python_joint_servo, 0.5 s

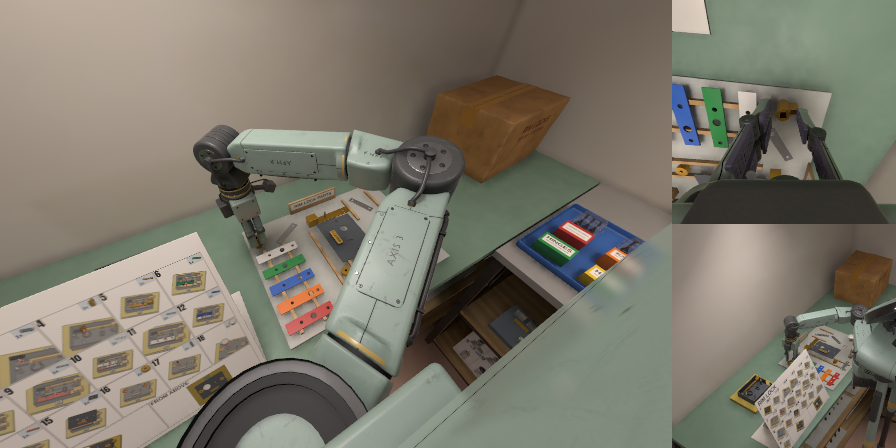R joints 64 104 -89 112 -77 86 131, 681 -57 60, 0 0 -100, 99 11 0, 33. Torso joints 618. Base. Head -30 48. Camera 224 -39 546, 58 -34 -74, -50 -87 0
arm.servo_j([1.113, 1.812, -1.554, 1.947, -1.343, 1.499, 2.293])
arm.gripper.move(0.033)
torso.move(0.618)
base.move(0.000, 0.000, 0.000)
head.move(-0.524, 0.836)

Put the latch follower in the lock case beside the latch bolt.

arm.servo_j([1.113, 1.809, -1.559, 1.952, -1.348, 1.495, 2.297])
arm.gripper.move(0.026)
